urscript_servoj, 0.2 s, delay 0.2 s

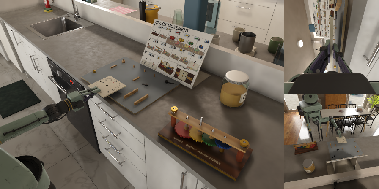R joints -98 87 101 107 -43 12 49, 800 261 43, 95 -30 0, 0 0 -100, 6. Torso joints 621. Base. Camera 129 -459 719, 67 43 -60, 51 -86 -5
servoj([-1.7110, 1.5218, 1.7555, 1.8667, -0.7502, 0.2132, 0.8624])
rq_move(243)
set_torso([0.621])
set_base([0.000, 0.000, 0.0000])

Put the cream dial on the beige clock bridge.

servoj([-1.7285, 1.3986, 1.6205, 2.0707, -0.7265, -0.0436, 0.9065])
rq_move(255)
